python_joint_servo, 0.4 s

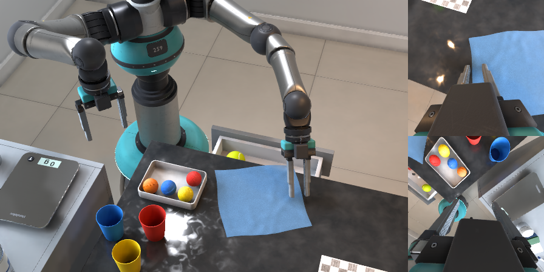R joints 136 46 -117 77 -62 104 -153, 424 -274 970, 0 0 -100, 0 -100 0, 80. L joints 90 19 -95 40 96 -53 -1, 685 130 773, 52 -23 -82, -36 -93 3, 28. Torso joints 28. Camera 1386 -457 1923, -63 29 -72, 45 89 -3
right.servo_j([2.371, 0.799, -2.050, 1.350, -1.078, 1.814, -2.663])
right.gripper.move(0.080)
left.servo_j([1.578, 0.338, -1.650, 0.695, 1.674, -0.920, -0.012])
left.gripper.move(0.028)
torso.move(0.028)

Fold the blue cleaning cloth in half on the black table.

right.servo_j([2.369, 0.797, -2.050, 1.346, -1.078, 1.814, -2.664])
left.servo_j([1.555, 0.341, -1.647, 0.693, 1.667, -0.901, -0.016])
